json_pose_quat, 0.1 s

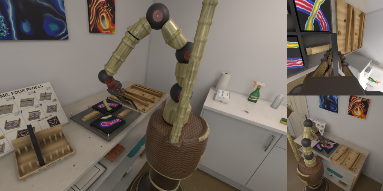R 437 24 1025, 0 -64 -77, -1 -77 64, 17. Base. Camera -115 752 1515, 42 -79 -45, -86 -51 10
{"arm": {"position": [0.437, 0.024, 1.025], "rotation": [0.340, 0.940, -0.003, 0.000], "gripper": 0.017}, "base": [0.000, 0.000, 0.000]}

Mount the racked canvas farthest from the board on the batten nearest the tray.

{"arm": {"position": [0.436, 0.025, 1.020], "gripper": 0.009}}
